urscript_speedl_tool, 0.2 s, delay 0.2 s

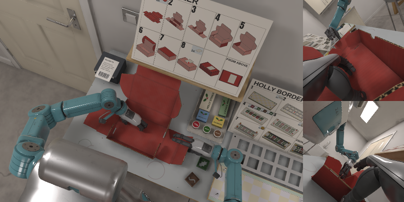R 137 1357 363, -68 67 31, -61 -75 27, 96, tips 15 -12 123, 21 106 124, 4 106 125. L -80 1405 465, 1 100 0, -94 1 35, 60, tips 15 -8 124, 21 -84 125, 4 -82 125. Base. Camera 2281, 0 92 39, 100 0 0

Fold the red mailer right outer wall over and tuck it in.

speedl(in_tool([0.000, 0.050, 0.057, 0.00, 0.00, 0.00]), a=5) # right
rq_move(0) # right
set_thumb([0.000, 0.000, 0.000]) # right
set_index([0.000, 0.000, 0.000]) # right
set_middle([0.000, 0.000, 0.000]) # right
speedl(in_tool([0.000, 0.000, 0.000, 0.00, 0.00, 0.00]), a=5) # left
rq_move(99) # left
set_thumb([0.000, 0.000, 0.000]) # left
set_index([0.000, 0.000, 0.000]) # left
set_middle([0.000, 0.000, 0.000]) # left
set_base([0.000, 0.000, 0.00])
